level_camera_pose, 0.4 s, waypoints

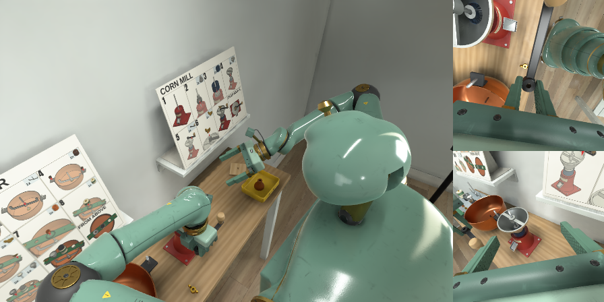R 4 657 652, -87 47 -18, -20 0 98, 109. L -79 731 402, -1 100 0, 83 1 -56, 22. Base. Camera 954, 0 66 75, 100 0 0
R501664413413547482480500598109 L480683350499600500583501444022 B500500500

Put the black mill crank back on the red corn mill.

R501664413413547483481500598109 L475674359500600500583500444000
